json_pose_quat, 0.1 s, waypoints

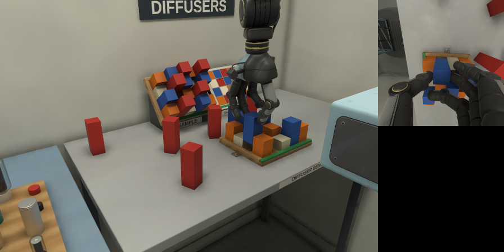R 545 -56 996, 2 -7 -100, 100 1 2, 35, tips 0 -29 177, 30 37 178, 0 29 179, -30 -17 149. Base. Camera 22 512 1286, 77 -50 -40, -55 -83 -2
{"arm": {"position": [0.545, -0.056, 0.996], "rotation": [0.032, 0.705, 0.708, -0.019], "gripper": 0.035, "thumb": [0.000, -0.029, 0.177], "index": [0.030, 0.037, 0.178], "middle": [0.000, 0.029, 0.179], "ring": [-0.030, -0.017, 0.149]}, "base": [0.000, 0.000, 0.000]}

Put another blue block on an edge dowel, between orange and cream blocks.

{"arm": {"position": [0.546, -0.059, 0.981], "gripper": 0.020, "thumb": [0.000, -0.020, 0.174], "index": [0.030, 0.036, 0.178], "middle": [0.000, 0.016, 0.175], "ring": [-0.030, -0.018, 0.149]}, "base": [0.000, 0.000, 0.001]}
